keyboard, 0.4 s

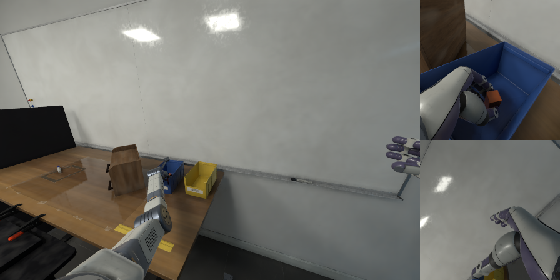R 326 99 217, -66 -6 75, 75 -8 65, 96, tips 15 -12 123, 21 106 124, 4 106 125, -13 107 122, -28 104 102. L -286 556 840, 43 72 54, 78 0 -62, 22, tips 15 -26 124, 21 -63 126, 4 -63 125, -13 -58 121, -28 -59 109. Base. Camera 625, 0 32 95, 100 0 0

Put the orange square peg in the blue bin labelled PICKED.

L> a2 r20 s3 z32 thumb 0 15 0 index 0 -18 0 middle 0 -17 0 ring 0 -16 0 little 0 -21 0
